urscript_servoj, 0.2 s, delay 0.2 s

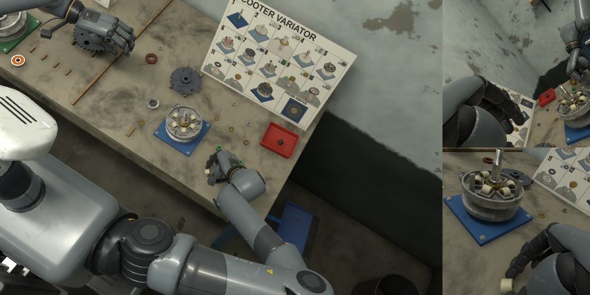R joints 61 95 -102 132 53 -13 48, 422 -209 26, -21 26 -94, 88 47 -7, 5, tips 16 31 123, 25 60 125, 6 45 64, -14 43 56. L joints 24 83 -26 111 145 -45 -70, 519 190 186, 16 -51 -84, -25 81 -54, 31, tips 17 -23 123, 26 -70 124, 6 -71 125, -15 -71 121. Torso joints 660. Base. Camera 23 -277 1106, 41 7 -91, 52 -84 17
servoj([1.0591, 1.6575, -1.7878, 2.3108, 0.9330, -0.2324, 0.8301]) # right
rq_move(243) # right
set_thumb([0.016, 0.031, 0.123]) # right
set_index([0.025, 0.060, 0.125]) # right
set_middle([0.006, 0.045, 0.064]) # right
set_ring([-0.014, 0.043, 0.056]) # right
servoj([0.4120, 1.4434, -0.4455, 1.9372, 2.5383, -0.7932, -1.2195]) # left
rq_move(172) # left
set_thumb([0.017, -0.023, 0.123]) # left
set_index([0.026, -0.070, 0.124]) # left
set_middle([0.006, -0.071, 0.125]) # left
set_ring([-0.015, -0.071, 0.121]) # left
set_torso([0.660])
set_base([0.000, 0.000, 0.0000])

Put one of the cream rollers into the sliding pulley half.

servoj([1.2903, 1.6016, -1.9212, 2.2214, 1.8286, -0.2230, 0.1436]) # right
rq_move(255) # right
set_thumb([0.018, 0.038, 0.121]) # right
set_index([0.024, 0.053, 0.122]) # right
set_ring([-0.013, 0.043, 0.056]) # right
servoj([0.4119, 1.4443, -0.4451, 1.9387, 2.5388, -0.7925, -1.2191]) # left
rq_move(173) # left
set_thumb([0.017, -0.023, 0.124]) # left
set_middle([0.006, -0.070, 0.125]) # left
set_base([0.000, 0.000, 0.0001])
